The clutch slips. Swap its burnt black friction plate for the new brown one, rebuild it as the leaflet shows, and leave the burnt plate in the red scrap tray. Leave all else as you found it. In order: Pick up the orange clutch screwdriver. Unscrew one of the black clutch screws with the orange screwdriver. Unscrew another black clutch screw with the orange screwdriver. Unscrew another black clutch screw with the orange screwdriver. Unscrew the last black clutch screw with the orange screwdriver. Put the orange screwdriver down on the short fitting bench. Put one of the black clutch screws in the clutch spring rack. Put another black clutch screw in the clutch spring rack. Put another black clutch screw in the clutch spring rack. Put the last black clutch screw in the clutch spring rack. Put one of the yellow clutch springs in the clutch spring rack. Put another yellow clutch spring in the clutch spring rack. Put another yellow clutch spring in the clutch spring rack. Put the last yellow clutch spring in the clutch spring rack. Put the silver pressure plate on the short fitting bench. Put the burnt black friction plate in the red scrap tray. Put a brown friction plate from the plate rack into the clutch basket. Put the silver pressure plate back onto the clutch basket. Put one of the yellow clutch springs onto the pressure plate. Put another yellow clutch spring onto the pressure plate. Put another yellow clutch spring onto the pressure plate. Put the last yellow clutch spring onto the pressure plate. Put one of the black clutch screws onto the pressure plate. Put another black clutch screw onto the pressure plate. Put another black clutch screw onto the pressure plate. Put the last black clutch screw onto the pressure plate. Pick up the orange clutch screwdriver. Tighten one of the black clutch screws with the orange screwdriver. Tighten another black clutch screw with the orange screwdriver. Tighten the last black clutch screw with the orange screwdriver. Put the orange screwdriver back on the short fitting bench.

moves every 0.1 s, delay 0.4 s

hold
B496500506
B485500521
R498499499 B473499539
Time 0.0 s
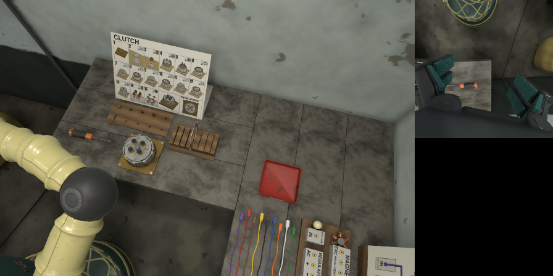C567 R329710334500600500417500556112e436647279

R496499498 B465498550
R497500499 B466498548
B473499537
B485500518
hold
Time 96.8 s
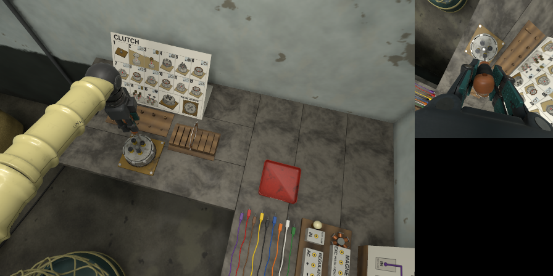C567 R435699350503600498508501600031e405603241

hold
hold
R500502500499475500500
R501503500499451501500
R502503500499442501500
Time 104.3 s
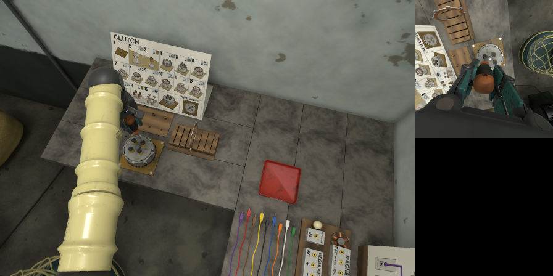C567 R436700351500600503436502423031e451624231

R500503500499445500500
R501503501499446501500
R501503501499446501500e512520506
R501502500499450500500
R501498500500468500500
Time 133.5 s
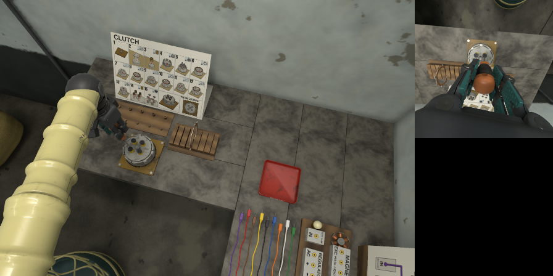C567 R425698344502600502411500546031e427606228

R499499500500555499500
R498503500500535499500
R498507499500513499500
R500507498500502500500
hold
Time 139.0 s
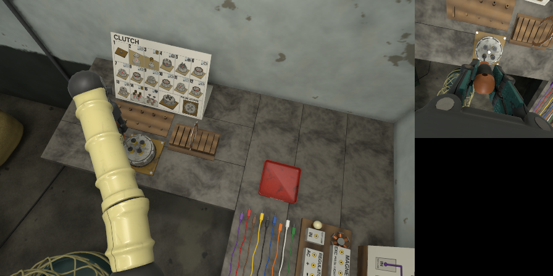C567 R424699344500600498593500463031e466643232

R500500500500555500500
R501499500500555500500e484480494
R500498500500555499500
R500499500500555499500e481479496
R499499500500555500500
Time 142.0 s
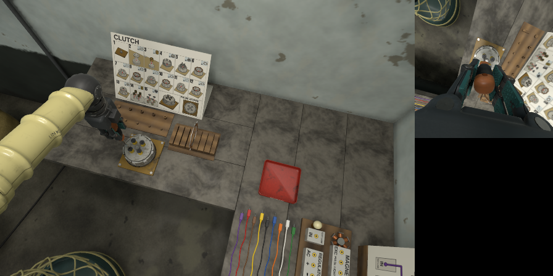C567 R424700344503600500509500600031e403598233

R500502500500439501500e549525494
R500502500499439501500
R501502500499443501500
R501502500500464502500
hold
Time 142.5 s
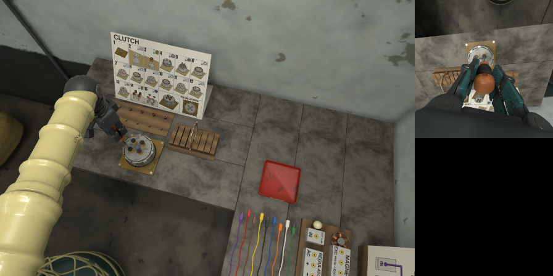C567 R424700343503600502421501561031e429606228

hold
hold
R499497500
R499492501499496501500
R494487502499478500500e510509502
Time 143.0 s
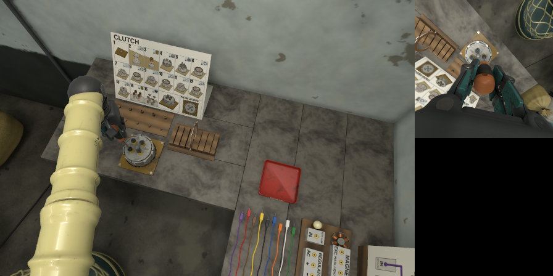C567 R424700343499600502402500478031e443615226

R490485504500459500500e516516504
R488486507500451500500e515517507
R485487508500450500500e511516512
R479489510499450498500e505513516
R474491511500450497500e500511519
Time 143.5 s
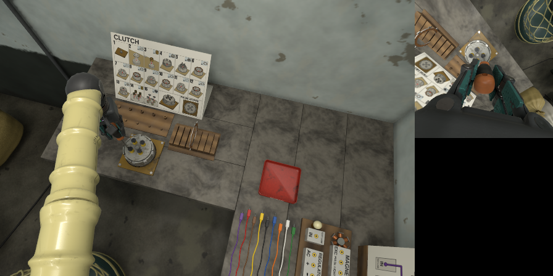C567 R423697344499600501406500465031e445617227

R468495510500450496500e496508519
R463498508501450494500e493506517
R458503504504452491500e492501511
R455508498507452488500e494497503
R455513490512454485500e498493493
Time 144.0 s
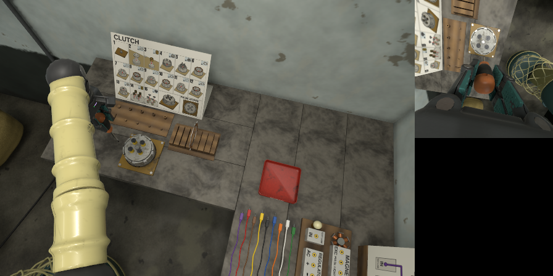C567 R414691348501600500473501404031e449624234

R455519483516456483500e502492485
R460529477520462482500e503490481
R465537475522468482500e500488481
R473539476522477485500e484477482
R480537478520485489500e469469486
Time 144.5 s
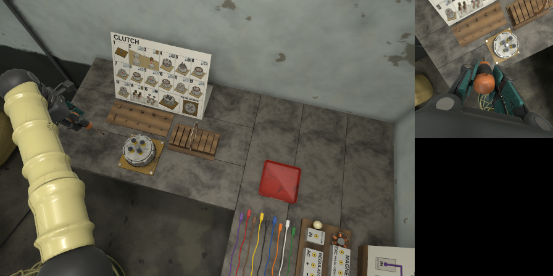C567 R392694349516597517559505420031e446624238

R483536480519490491500e469477499
R487540481518494492500e473491516
R491543484519496493500e481507533
R491544486520497493500e486522550
R490549487521497493500e482537568
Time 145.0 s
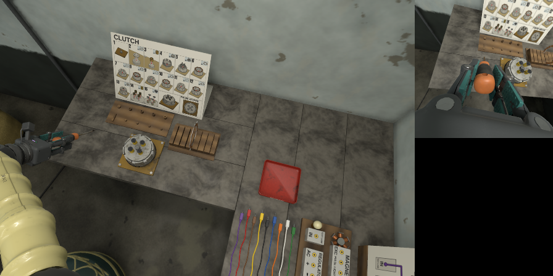C567 R376710339524577559592502460031e439614229

R489553489522498493500e473550580
R491548493520499494500e470553575
R494542496516500496500e470551563
R496538497514500496500e468547554
R497537498513500496500e450538548
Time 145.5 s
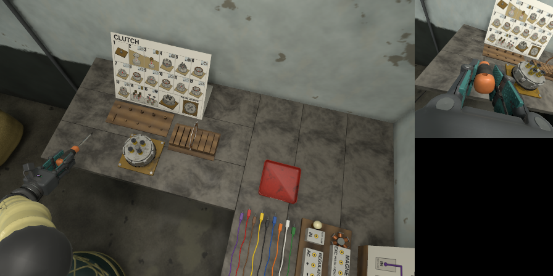C567 R369732330526548584596500471031e429620250

R498534500511500497500e435526540
R498525501507500497519e444518527
R500513500503501498500e471511513
R502504500501501500500e491504504
hold
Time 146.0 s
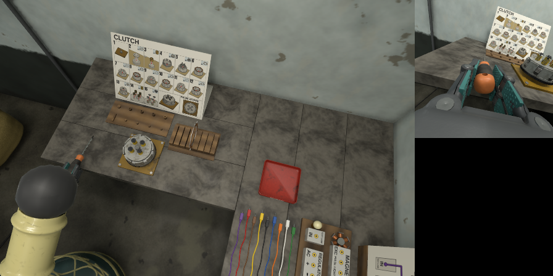C567 R365756327526517595596500474031e410646283

hold
hold
hold
hold
hold
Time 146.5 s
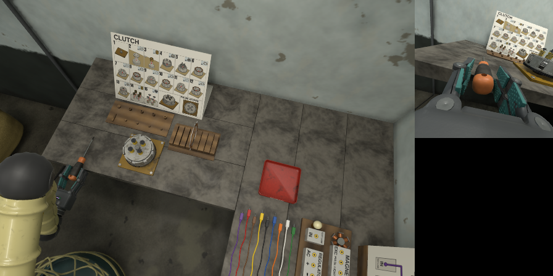C567 R365765327526506596597500474050e395651290

R500485500490500502500
R500469500479500505500e531434448
R501459498475500506500e540424430
R502461498474499506500e538430423
R507465501474499507500
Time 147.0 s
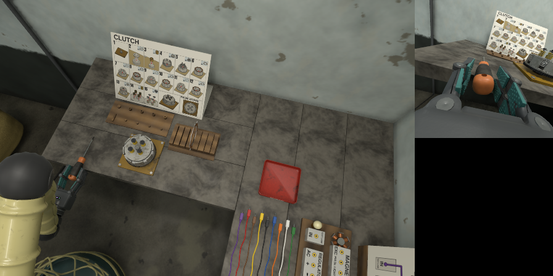C567 R365765327526507596597500474050e395651290

R518471503473499507500e533451422
R528477504473499507500e538469432
R528482506477499507500e526479446
R523486505481499506500e502479461
R519488504484499504500e491482473
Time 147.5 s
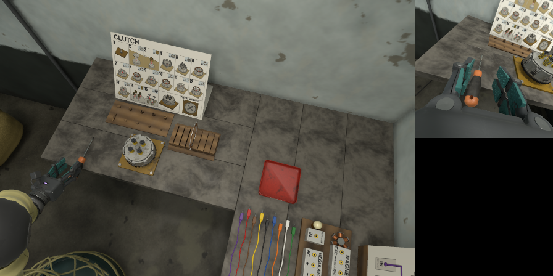C567 R367745327523552582597498474050e411616256

R519487505486500503500e499490481
R523489506485500504500e520503486
R526491506484500504500e547521492
R529491506483500504500e559533496
R532492505482499504500
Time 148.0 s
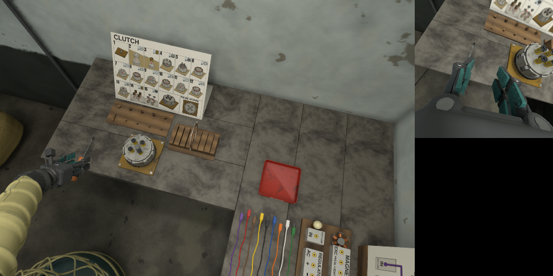C567 R380737329515580558597499476050e419603230

R538494507482499504500
R547496509482499504500
R554499511483500504500
R556502511485500504500e529532508
R549502509487500503500e521527509
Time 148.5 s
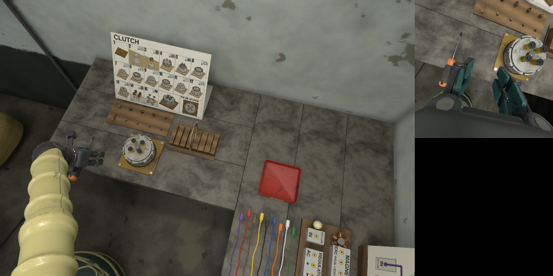C567 R394732332509594534597499477050e441613226

R542501507489500501500e513520509
R526501505493500500500e506511507
R509501502e501503504
Re498499501
hold
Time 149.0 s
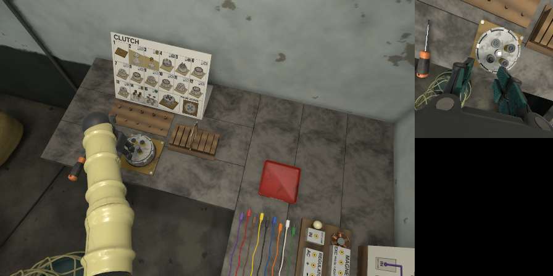C567 R423731338500600504598501478050e458630228

R500500501500500499475
R507502511
R514504523
R518509529
R517513527
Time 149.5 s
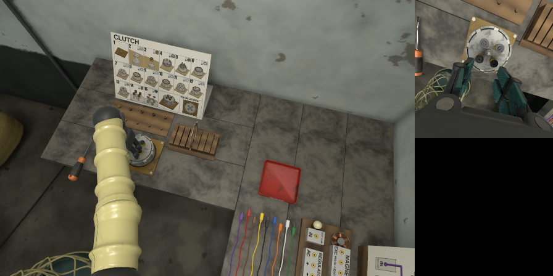C567 R428731339500600500598500478050e460633230

R510513517501501500500
R503512506
R500509500
R500506499
R500505500
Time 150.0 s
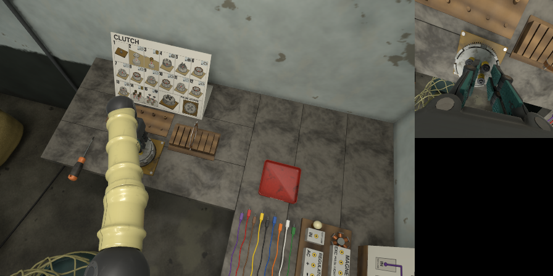C567 R435736350500600499598500478025e458638239

R500504500500500500475
hold
hold
R499500500
R499500500500499500500
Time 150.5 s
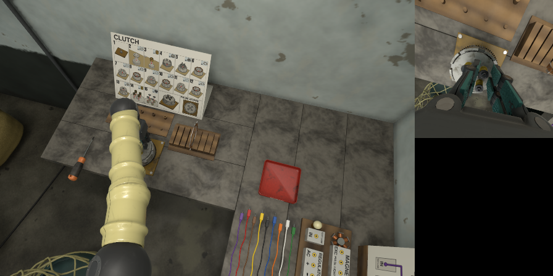C567 R435740351500600500597500477025e459640241

R500499500500486500500
R500499500500472500500
R500498500500476500500
R500497500500490500500
R499496500
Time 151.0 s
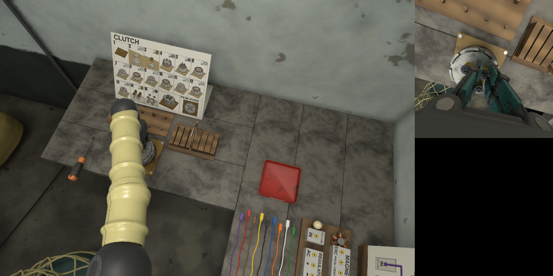C567 R435740351500600500598500478016e459641241

hold
hold
hold
R500492500
R501484503500501500500e500498498
